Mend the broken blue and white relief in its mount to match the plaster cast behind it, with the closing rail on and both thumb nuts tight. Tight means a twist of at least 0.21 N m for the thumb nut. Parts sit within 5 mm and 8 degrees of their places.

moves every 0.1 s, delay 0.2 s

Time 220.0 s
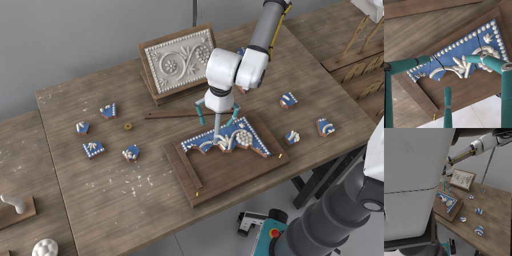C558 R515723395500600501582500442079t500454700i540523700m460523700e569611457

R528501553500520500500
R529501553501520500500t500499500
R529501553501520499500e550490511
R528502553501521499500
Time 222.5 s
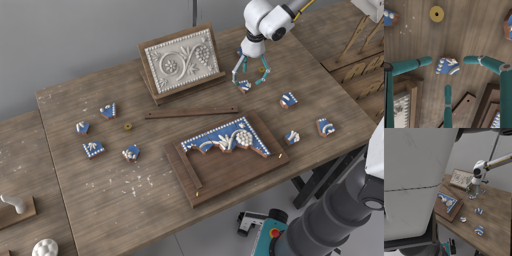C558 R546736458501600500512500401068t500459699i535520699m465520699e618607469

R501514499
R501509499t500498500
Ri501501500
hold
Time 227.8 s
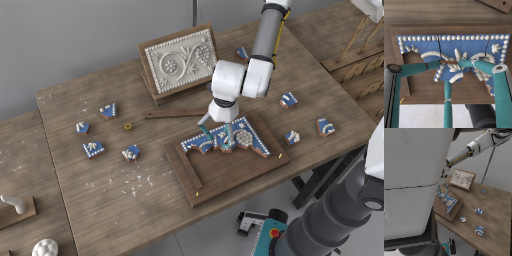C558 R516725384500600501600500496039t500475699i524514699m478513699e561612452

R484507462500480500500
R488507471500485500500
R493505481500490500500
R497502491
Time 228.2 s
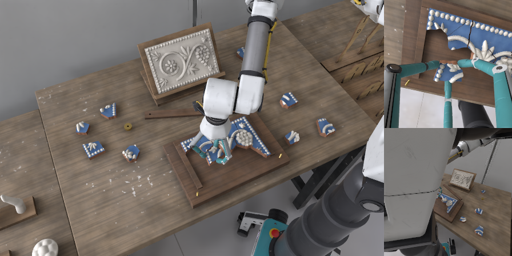C558 R510726370500600501597500522039t500475699i524514699m478513699e548612442

Rt500515496m522490493
hold
hold
R503506497500501500500
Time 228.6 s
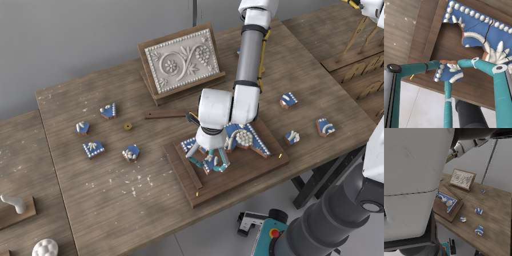C558 R508728365500600501595500531039t500475699i524514699m478513699e544613438

R504513497500502500500
R504517497
R502515498i478488493m521489493
R501512498
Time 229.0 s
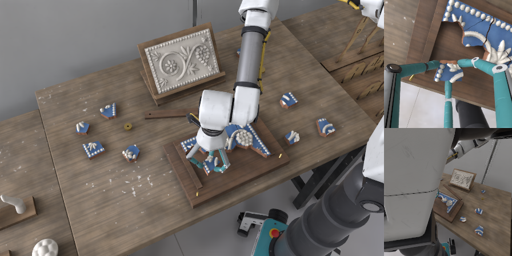C558 R509730365500600500595500530039t500475699i524514699m478514699e545615438

R502510498
R501506498
R501504499
R500502499
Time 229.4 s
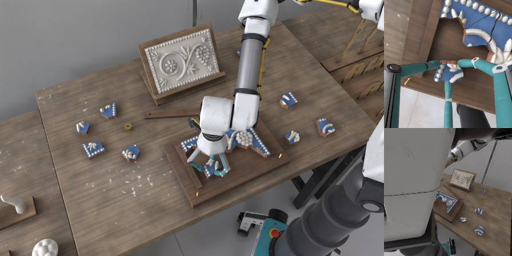C558 R509735365500600500596500529039t500476699i524514699m478514699e545618437

Rt500511498i484490495m516491495
R500500499t500504500i494497499m505497499
Rt500499500i501500500m500501500
Ri501501500m499501500
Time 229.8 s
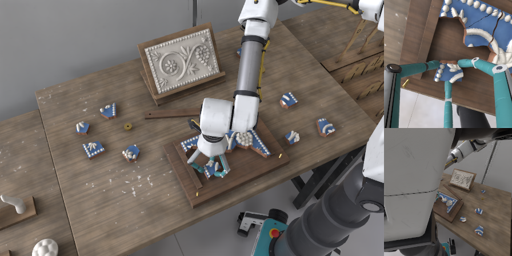C558 R509737365500600500596500529039t500475699i524514699m478514699e545619436

Rt500498500i501501500m499501500
Rt500498500i502501500m498501500
Rt500494500i504502500m496502500
hold
Ri501500500m497501500
hold
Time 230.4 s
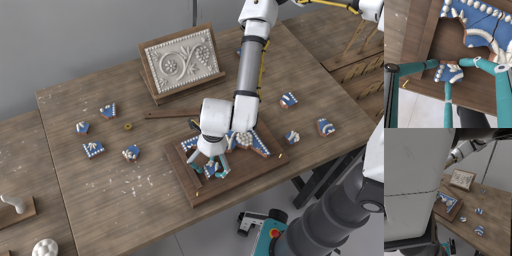C558 R509737365500600500596500529050t500470699i528517700m474516699e545619436

Rt500499500
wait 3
R501495499
R501491499
R501485499
R501482498
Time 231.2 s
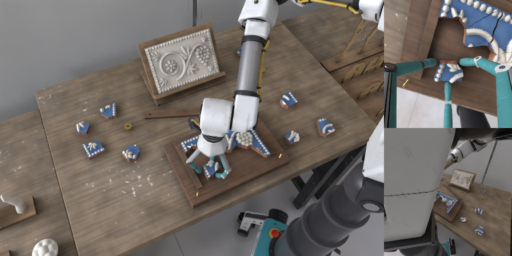C558 R509736365500600500596500529053t500467699i529517700m472517699e545619436

R500482498
R501485497t500502500i497499500m502498500
R507491492500502500500t500504500i496497500m504497500
R514495484t500507500i494496500m506496500
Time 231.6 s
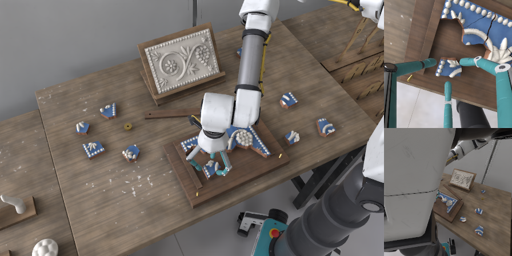C558 R509731365500600500596500529053t500467699i529517700m472517699e545616438

R518499479501503500500t500511500i490494500m510495500
R518500477501503500500t500511500i489494500m510494500
R513506483t500501500i498499500m502499500
R507511491t500506498i491495497m509495497
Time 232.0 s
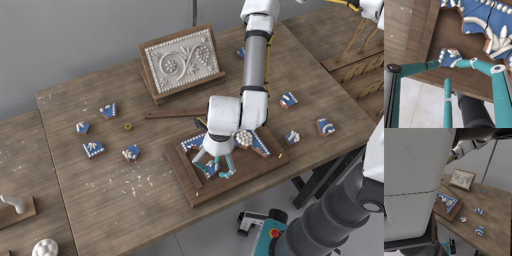C558 R514729360500600501596500527033t500477699i520511700m480512699e544616437

R503515498t500504500i498499500m503498500
R502515499t500505499i493496498m507496498
R501513498t500508498i488493496m511494496
R500510498t500498501i501501501m499501501
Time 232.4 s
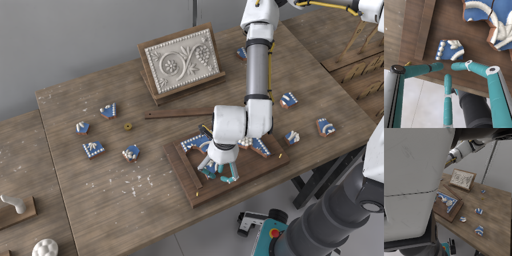C558 R516733357500600501597500525018t500484698i513507699m487507698e543620434

R499506500t500503500i497499500m503498500
R497503502t500496502i508505503m493504503
R496500504t500499501
R495499504
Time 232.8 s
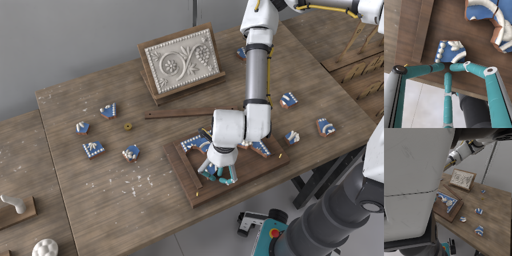C558 R516737357500600501597500525010t500486698i509505698m491505698e543623434

R493498505m498501501
R492499505
R491499506
R491499507
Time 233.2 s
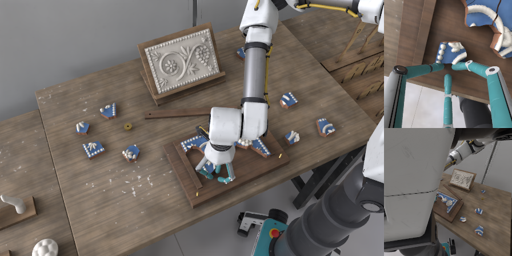C558 R514737359500600501597500525018t500484700i513508699m487508699e544622434

R491499508
R491499508
R491499508
R490499508
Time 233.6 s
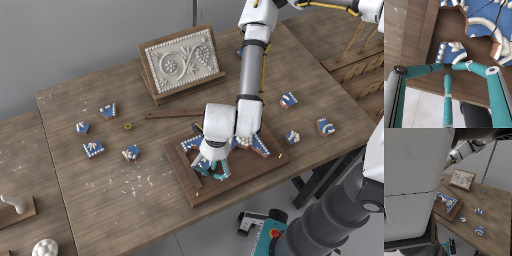C558 R511737362500600501597500525019t500484700i513508699m486508700e544621435

R491499508
R492499507
R493499506
R493498505
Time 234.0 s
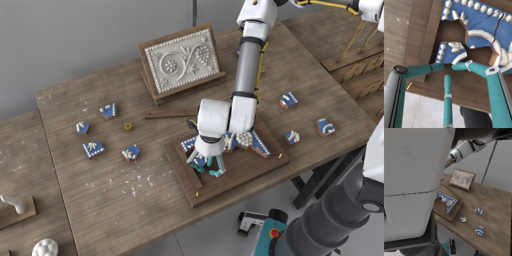C558 R507737365500600501597500525019t500484700i513508699m486508700e544620436

R494498504
R496499503
R498500501
hold
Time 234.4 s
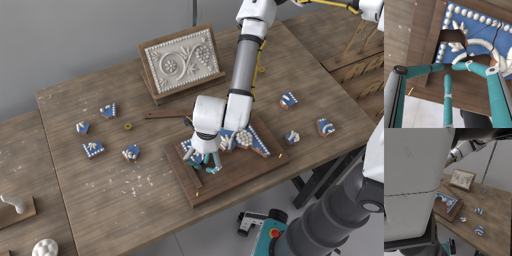C558 R505736367500600501597500525019t500484700i513508699m486508700e544619436

R500499499
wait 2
R500499500i501499501
R499499502
R497499504
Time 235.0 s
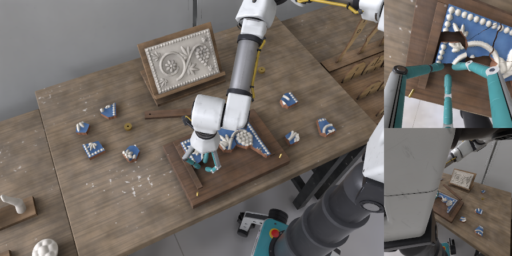C558 R504736367500600501597500525019t500484700i513508699m486508700e544619436

R496499505
R496499504i501500500
R497499504
R497499503
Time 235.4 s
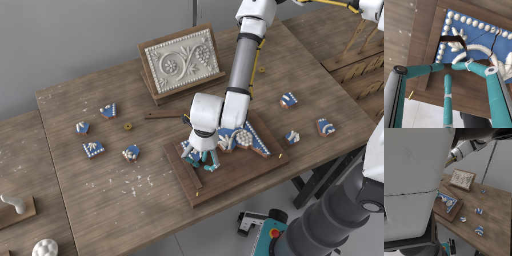C558 R503736369500600501597500525019t500484700i513508700m486508700e545619437

R497499503
R497499502
hold
R499500500
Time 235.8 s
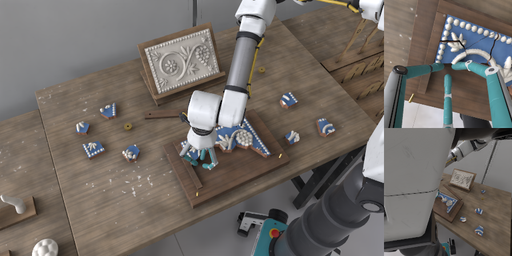C558 R502736370500600501597500525019t500484700i514508700m486508700e545618437

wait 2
R501499499i501500500
R502499498
R502498496
R503495495
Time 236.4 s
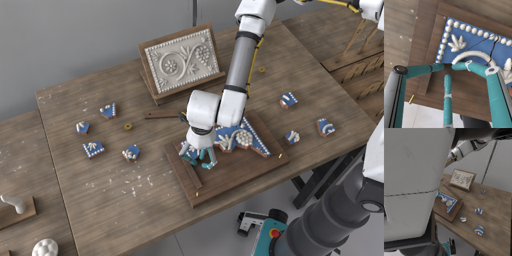C558 R502737371500600501597500525019t500484700i513508700m486508700e545618437

R503491495
R502484496
R501479496t500497500i502501500m498501500
R501475497t500492500i507504500m493504500e500482505
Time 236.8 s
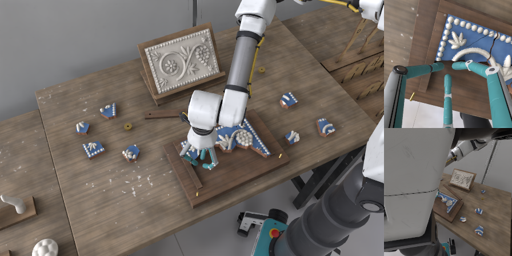C558 R502735370500600501597500525019t500484700i514508700m486508700e545618437

R502473498t500498500i502501500m498501500
R501474500t500495500i505503500m495503500
R501478499t500492500i507504500m492504500
R501486499t500485500i512507500m487507500
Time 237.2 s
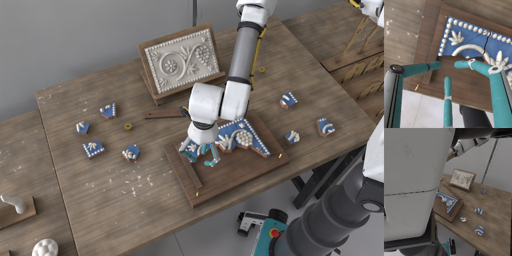C558 R503727369499600501597500525029t500479700i518510700m482510700e545612438

R501493498t500483500i515508500m485508500
Rt500483500i515509500m485509500
Rt500487500i513507500m488507500
hold
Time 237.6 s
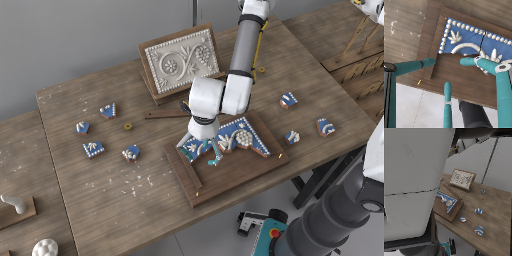C558 R503722369500600501597500525062t500462700i532518700m468518700e545609439

hold
R497499499500501500500t500499500
R493499501500502500500
R480500503500506500500
